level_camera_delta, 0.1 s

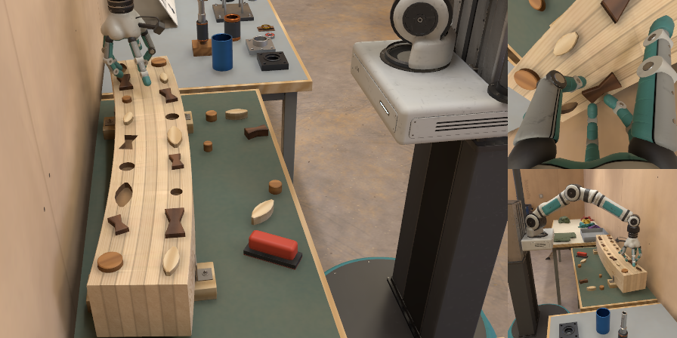R -307 644 1404, 0 100 0, -97 0 -24, 41, tips 0 -29 146, 107 -35 134, 16 23 146, -16 23 146, -107 -35 135. Base. Camera 826, 0 56 83, 100 0 0

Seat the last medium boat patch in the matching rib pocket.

R504511505500500500501t500501500i506498494m500500500r500500500l494498495 B500500500
